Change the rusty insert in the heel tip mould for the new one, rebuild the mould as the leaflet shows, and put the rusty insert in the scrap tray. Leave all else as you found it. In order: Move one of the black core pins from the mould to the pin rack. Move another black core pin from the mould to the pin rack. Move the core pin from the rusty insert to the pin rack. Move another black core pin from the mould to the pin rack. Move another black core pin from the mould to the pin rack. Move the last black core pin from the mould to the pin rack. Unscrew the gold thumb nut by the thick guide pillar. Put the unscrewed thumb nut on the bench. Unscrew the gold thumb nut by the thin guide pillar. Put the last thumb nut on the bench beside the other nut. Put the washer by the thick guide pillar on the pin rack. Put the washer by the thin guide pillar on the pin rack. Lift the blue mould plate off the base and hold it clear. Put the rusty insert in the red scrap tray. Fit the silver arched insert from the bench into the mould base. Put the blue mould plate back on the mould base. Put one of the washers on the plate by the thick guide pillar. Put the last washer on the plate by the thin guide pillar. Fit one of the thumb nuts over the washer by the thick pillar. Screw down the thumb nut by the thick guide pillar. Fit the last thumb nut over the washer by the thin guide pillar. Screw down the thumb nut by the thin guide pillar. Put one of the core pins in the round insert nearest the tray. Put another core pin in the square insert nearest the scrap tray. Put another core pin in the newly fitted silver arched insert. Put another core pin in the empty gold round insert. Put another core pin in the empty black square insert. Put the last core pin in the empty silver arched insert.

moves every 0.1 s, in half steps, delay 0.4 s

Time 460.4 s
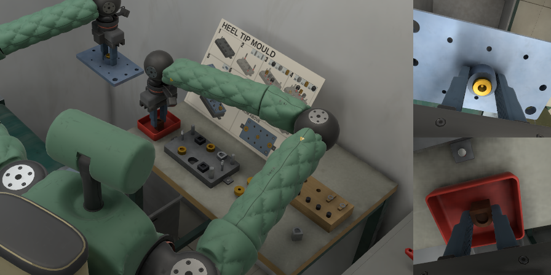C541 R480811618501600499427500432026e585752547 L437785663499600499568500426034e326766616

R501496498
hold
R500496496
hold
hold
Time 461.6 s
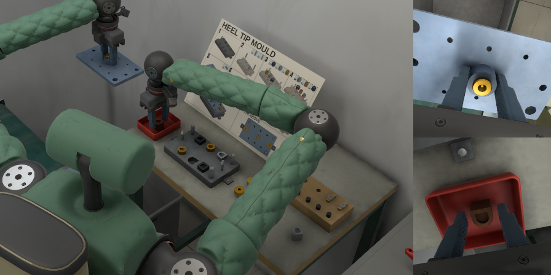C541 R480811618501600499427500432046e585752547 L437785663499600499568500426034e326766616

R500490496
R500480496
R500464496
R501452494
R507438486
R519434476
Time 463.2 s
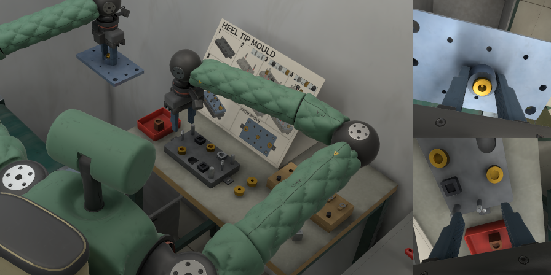C541 R501795595501600500423501437050e604744527 L437785663499600499568500426034e326766616

R569498423498518499500
R571498424498518499500
R568500425500516500500
R570502426500516500500
R572500423500518500500e538516396
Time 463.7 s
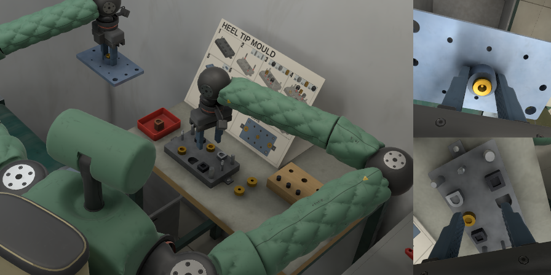C541 R522794573500600500413500451050e624744499 L437785663499600499568500426034e326766615

R574498423498518499500
R574498423498516499500
R576500423500516500500e525524382
R574498423500516500500
R574496423500518500500
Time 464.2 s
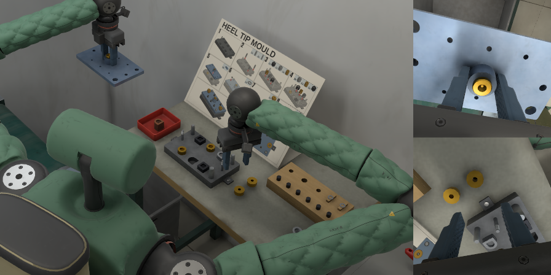C541 R539795556500600500407500464050e634748477 L437785662499600499568500426034e326766615

R572496423498518499500
R573496421498516499500e502526379
R573500421500512500500
R572506423
R564520430498502499500
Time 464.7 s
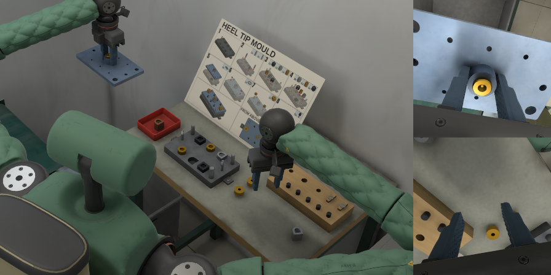C541 R560795533500600500402500481050e640755437 L437785662499600499568500426034e326767615

R553530442
R531538467e490520450
R512540486
R500530496
R497518496
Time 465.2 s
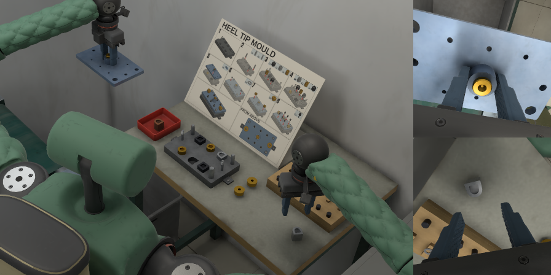C541 R577799515500600500401500487050e637764406 L437785662499600499568500426034e326767615

R497508496
hold
hold
hold
R499500497502500501488
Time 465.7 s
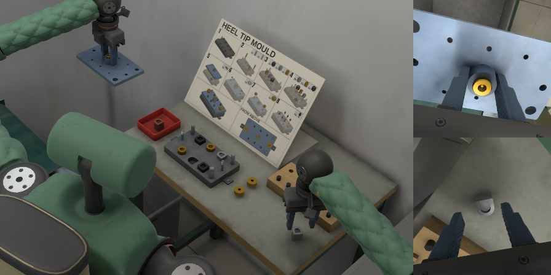C541 R579806513500600499401500487050e636767402 L437785663499600499568500426034e326767616

R498504499
R496508498
R496514498
R497516496
R497516496
R497510496
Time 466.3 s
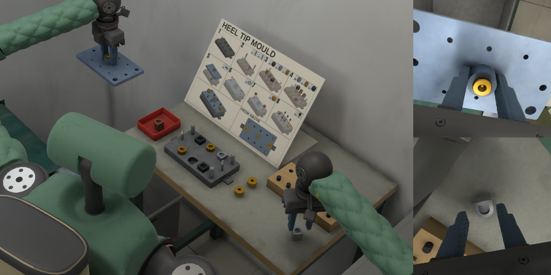C541 R578807513500600500401500487038e636767402 L437785662499600499568500426034e326767616

R497506496
R499502497
hold
hold
R501498498500500500462
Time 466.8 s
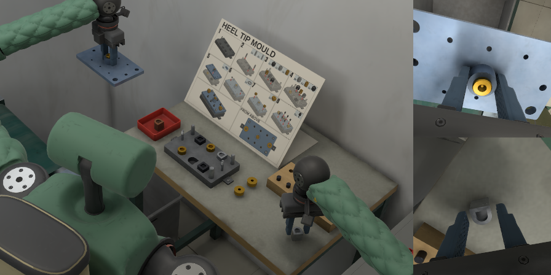C541 R577811513500600500401500487038e636768402 L437785662499600499568500426034e326767616

hold
hold
hold
hold
hold
hold
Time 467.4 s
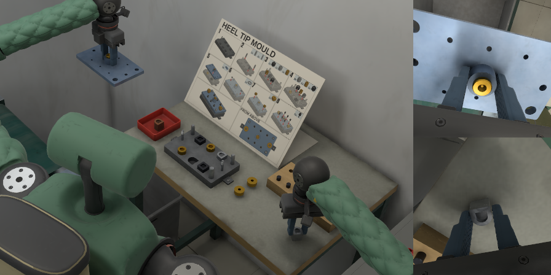C541 R577812513500600500401500487025e636768402 L437785663499600499568500426034e326767616

hold
R499492497
R499484497
R499472497
R497462496
R499448497
R498438499
R483434511500498500500
R465440529500492500500e512458572
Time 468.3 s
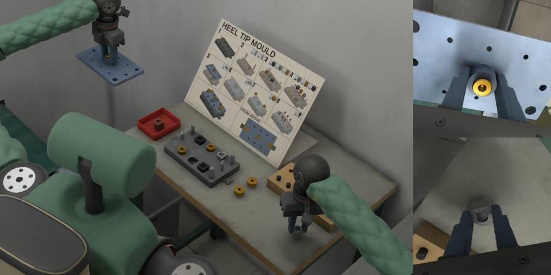C541 R577808513500600500401500487026e636767402 L437785662499600499568500426034e326767616

R445462548498486499500
R435484559500482500500
R433494560500480500500e508470615
R433492555500480500500
R435492552500480500500
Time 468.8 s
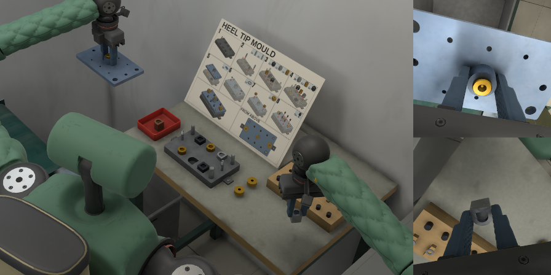C541 R572793518500600500401500483026e638758416 L437785662499600499568500426034e326767616

R436494554502480501500
R437500555502480501500e492480611
R435502559502480501500
R434500558500480500500
R429500558500480500500e474486615
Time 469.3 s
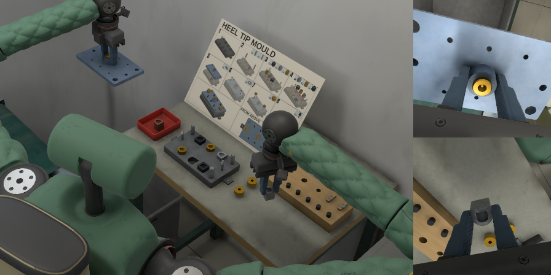C541 R554791534501600499406500465026e639751445 L437785663499600499568500426034e327768616

R430496556502480501500
R430494556502478501500
R433494555502480501500e464490603
R435494556500480500500
R436494557500482500500
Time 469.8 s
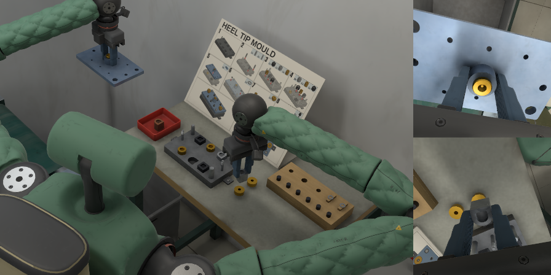C541 R538792548501600499413500450026e635746469 L437785663499600499568500426034e326767616

R436498557502484501500
R435502559502490501500e451498589
R437510555
R453524539
R474538520
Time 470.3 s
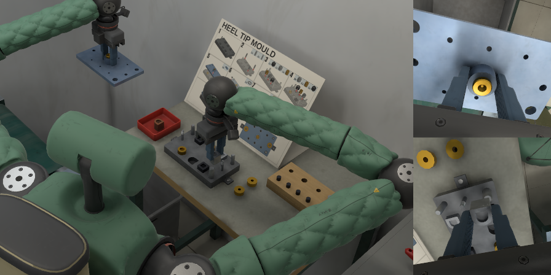C541 R519792566501600499425500434026e622742500 L437785663499600499568500426034e326767616

R490542506
R497536501
R501524498
R502514496
R502504496
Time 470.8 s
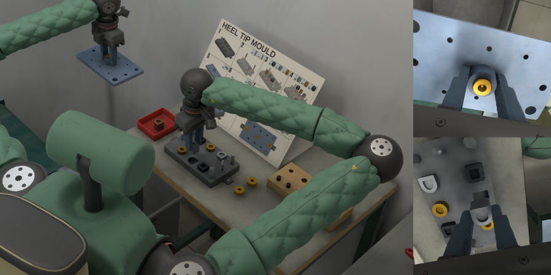C541 R506799578501600499427500432026e615745514 L437785663499600499568500426034e327767616

hold
hold
R505498494
R506500492
R505500494
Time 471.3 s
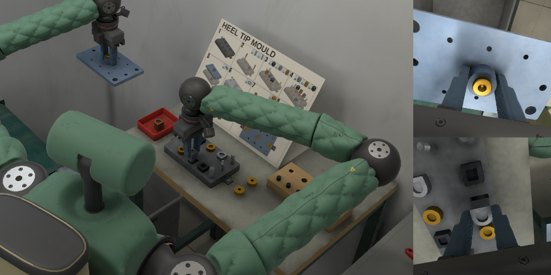C541 R506804578501600499427500432026e615747515 L437785663499600499568500426034e326767616

hold
hold
hold
R499496497
R496496498
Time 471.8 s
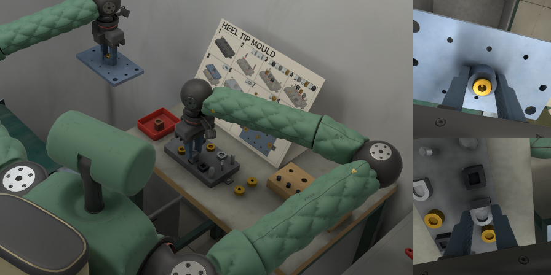C541 R507805577501600499427500432026e616748514 L437785663499600499568500426034e326767616

R496498500
R498500499
R502502496
R502502496e498504504
R500504496
R499504497
R501504498
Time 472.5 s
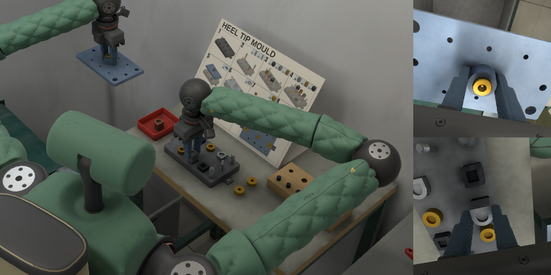C541 R507805578501600499427500432026e616748514 L437785663499600499568500426034e326767616

R501502498
R502504496
R500504496
R500504496
R501504498
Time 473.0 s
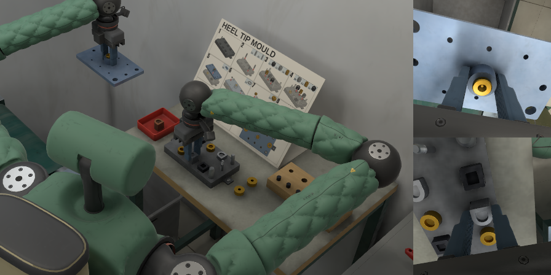C541 R507807578501600499427500432026e616748514 L437785663499600499568500426034e326767616

R501506498
R502506496
R500504496
hold
R501496498
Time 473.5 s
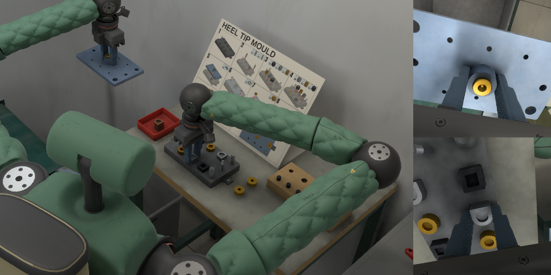C541 R507809578501600499427500432026e616750515 L437785663499600499568500426034e326767616

hold
hold
hold
R500496496
hold
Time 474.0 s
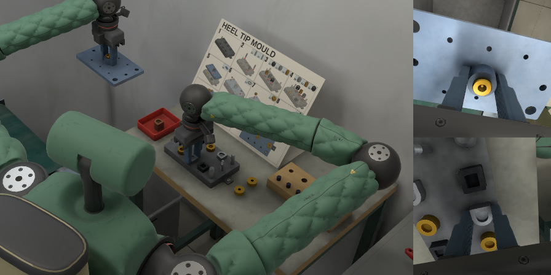C541 R507809578501600499427500432026e616750515 L437785663499600499568500426034e326767616

R502498496500500500516
R501498498
hold
hold
hold
hold
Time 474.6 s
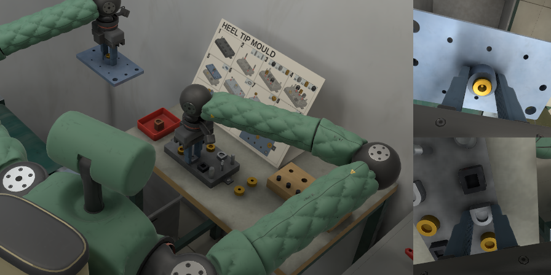C541 R507810577501600499427500432032e616750514 L437785663499600499568500426034e326767616

R500492496
R500486496
R501474498
R501464498
R500452496
R504442493
R520448488
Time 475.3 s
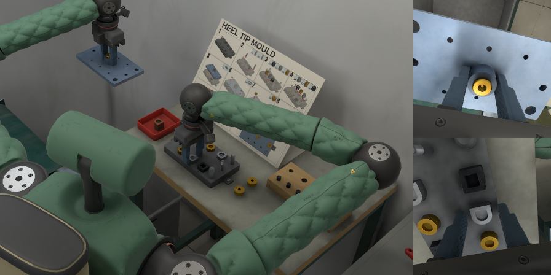C541 R507808577501600499427500432042e616749514 L437785663499600499568500426034e326767616

R539458482500498500500
R553474476500486500500
R561486473500474500500e535516451
R564494472500466500500
R563496474500466500484
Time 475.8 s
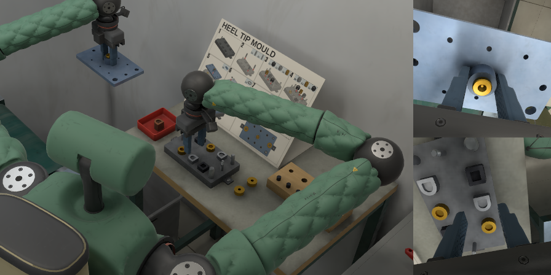C541 R510796576501600499427500431042e618744509 L437785663500600499568500426034e327767616

R563498474500466500500
R560498472500466500500
R562498472500466500500e527524444
R561498473500466500500
R561496473500466500500
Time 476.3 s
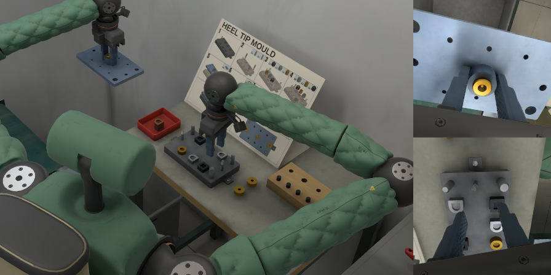C541 R526794570501600500447500415036e627749493 L437785662499600499568500426034e326767616

R562496476500468500500
R562498476500468500500
R560498475500466500500e518518448
R563496474501466498500
R563498474501468498500
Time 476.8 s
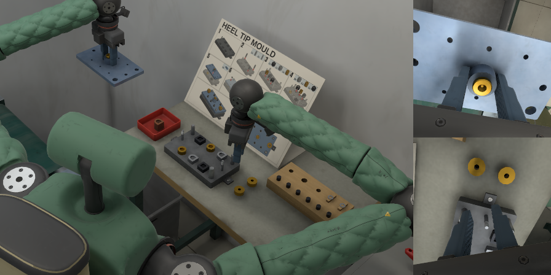C541 R540794564501600500473500404026e633753480 L437785662499600499568500426034e326767616

R562500476500468500500
R564498477498466499500
R566498478498466499500
R566498478500466500500
R564498477500466500500
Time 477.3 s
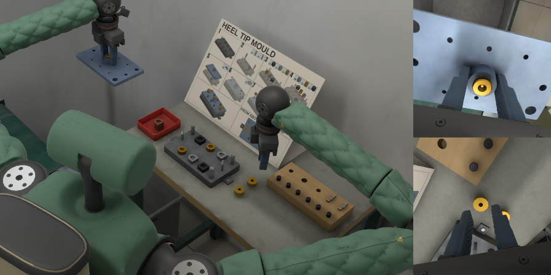C541 R558794557501600501506501400026e639760460 L437785662499600499568500426034e326767615

R562496476500466500500e504512453
R560494475500468500500
R560496475501468498500
R563498474501466498500
R560500475500468500500
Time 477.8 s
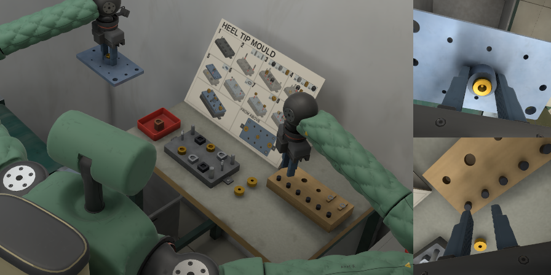C541 R576794552501600500538500407026e641764445 L437785662499600499568500426034e326767615

R562502476500474500500
R563508474500480500500e499510459
R556516475500488500500
R544524480
R524532488
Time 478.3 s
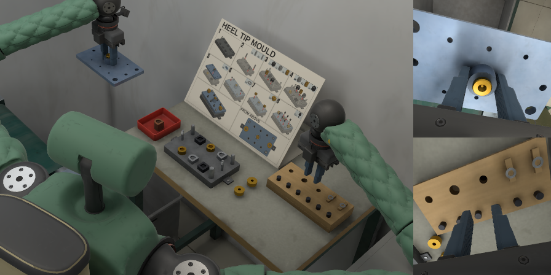C541 R592794546500600501563500423026e641768432 L437785662499600499568500426034e326767615

R508532493
R500524496
R500514496
hold
hold
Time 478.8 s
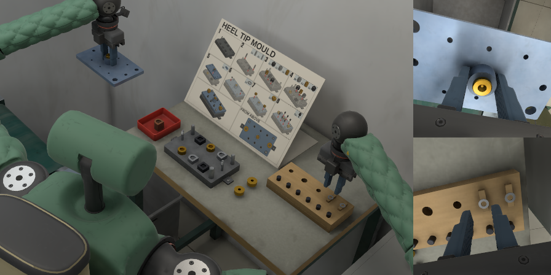C541 R602800541500600501569500427026e641771423 L437785662499600499568500426034e326767615

hold
R501498498 L503492495
L507492490
L513492484
L518492478
L526492468
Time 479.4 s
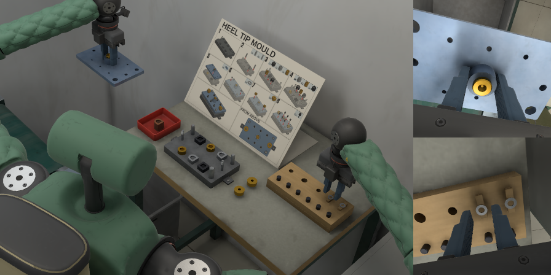C541 R603803541500600501569500427026e641771422 L437785662499600499568500426034e326767615

L533492463
L540490453
L546490450
L553490442e537490524
L557490439
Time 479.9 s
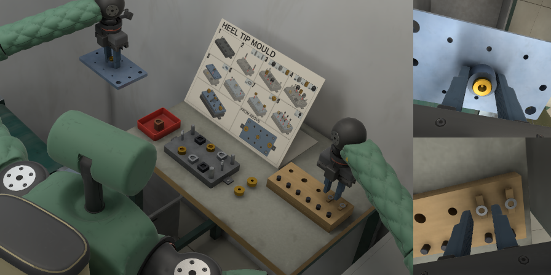C541 R603803541500600501569500427026e641771422 L442785657499600499568500426034e329766617

L562488438
L563492440
L566492438e560488531
L564494434
L559492434
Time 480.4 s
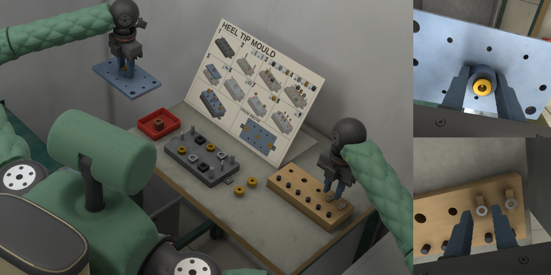C541 R603803541500600501569500427026e641771422 L455785643499600500568500426034e337764622

L557494435
L557496439e564488524
L557496437
L558494436
L560490432
